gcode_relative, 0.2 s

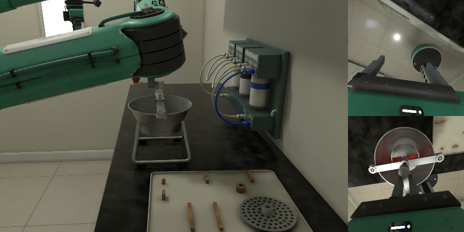R 564 24 231, 0 0 -100, -30 -95 0, 15. L 407 475 312, 0 0 -100, 0 -100 0, 110. Base. Camera 290 -846 453, 35 87 -34, 93 -37 0

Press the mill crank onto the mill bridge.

T1 G91 G1 X0.1 Y0.7 Z-5.1 A0.0 B0.0 C0.0 S0.4
